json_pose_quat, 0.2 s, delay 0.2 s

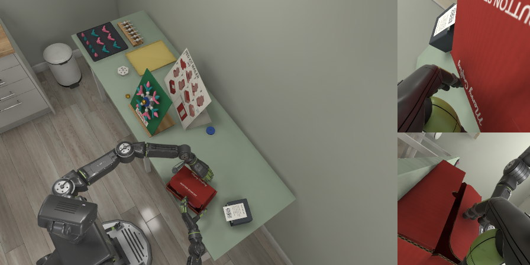R 535 -122 962, 88 47 -9, -47 88 3, 96, tips 15 -12 123, 20 98 126, 4 106 126, -13 107 122, -28 104 102. L 662 10 916, 21 3 -98, -26 96 -2, 96, tips 15 12 123, 21 -96 127, 4 -107 126, -13 -107 122, -28 -103 103. Base. Camera 224 -346 2444, 34 34 -88, 82 -57 10
{"right": {"position": [0.535, -0.122, 0.962], "rotation": [0.653, -0.170, 0.718, 0.173], "gripper": 0.096, "thumb": [0.015, -0.012, 0.123], "index": [0.020, 0.098, 0.126], "middle": [0.004, 0.106, 0.126], "ring": [-0.013, 0.107, 0.122], "little": [-0.028, 0.104, 0.102]}, "left": {"position": [0.662, 0.010, 0.916], "rotation": [0.105, -0.133, 0.985, 0.003], "gripper": 0.096, "thumb": [0.015, 0.012, 0.123], "index": [0.021, -0.096, 0.127], "middle": [0.004, -0.107, 0.126], "ring": [-0.013, -0.107, 0.122], "little": [-0.028, -0.103, 0.103]}, "base": [0.000, 0.000, 0.000]}

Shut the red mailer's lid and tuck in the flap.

{"right": {"position": [0.537, -0.122, 0.950], "rotation": [0.644, -0.171, 0.726, 0.170], "thumb": [0.015, -0.012, 0.124], "index": [0.022, 0.095, 0.127], "middle": [0.004, 0.105, 0.126], "ring": [-0.013, 0.106, 0.122]}, "left": {"position": [0.661, 0.011, 0.916], "rotation": [0.105, -0.130, 0.986, 0.004], "index": [0.023, -0.108, 0.124], "little": [-0.028, -0.105, 0.102]}}
